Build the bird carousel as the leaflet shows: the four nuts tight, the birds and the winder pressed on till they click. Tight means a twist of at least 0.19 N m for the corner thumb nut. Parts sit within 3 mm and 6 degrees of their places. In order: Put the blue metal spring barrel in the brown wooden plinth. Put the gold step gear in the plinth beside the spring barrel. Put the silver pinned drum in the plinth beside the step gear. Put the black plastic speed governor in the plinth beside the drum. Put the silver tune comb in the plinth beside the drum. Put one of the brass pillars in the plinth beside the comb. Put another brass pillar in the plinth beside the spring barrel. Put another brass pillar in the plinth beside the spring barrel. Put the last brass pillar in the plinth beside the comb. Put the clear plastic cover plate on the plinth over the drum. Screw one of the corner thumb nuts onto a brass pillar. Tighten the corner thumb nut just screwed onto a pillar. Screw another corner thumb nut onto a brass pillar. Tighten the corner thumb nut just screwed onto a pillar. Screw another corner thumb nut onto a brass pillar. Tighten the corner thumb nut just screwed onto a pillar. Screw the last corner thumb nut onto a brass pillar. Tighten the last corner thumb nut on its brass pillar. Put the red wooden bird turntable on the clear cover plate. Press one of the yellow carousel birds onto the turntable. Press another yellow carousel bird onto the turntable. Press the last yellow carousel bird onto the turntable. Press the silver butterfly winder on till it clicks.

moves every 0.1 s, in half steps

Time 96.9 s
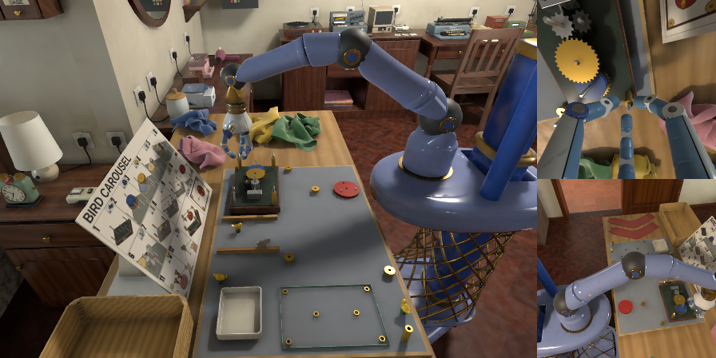C536 R470636472498600499427500569023t500480646i517510647m483510646e548553457

R548468423500488500500
R559486403502488498500
R562494397502488498500
R562498397500490498500i501501500m499500500
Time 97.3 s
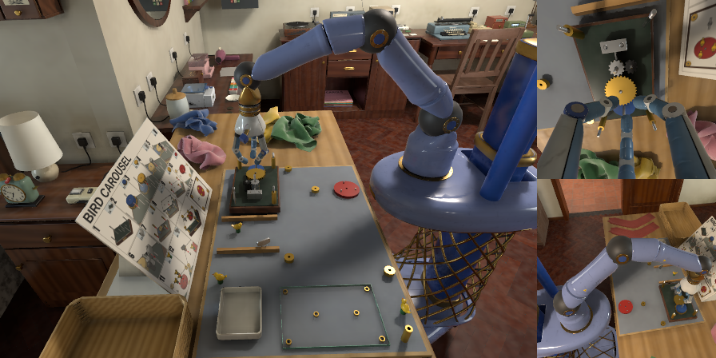C536 R482632453498600499421499562025t500479646i517510647m483510646e560541448

R561496399500490498500
R559496399500492498500
R560498397500492498500
R559500399500492498500t500499500
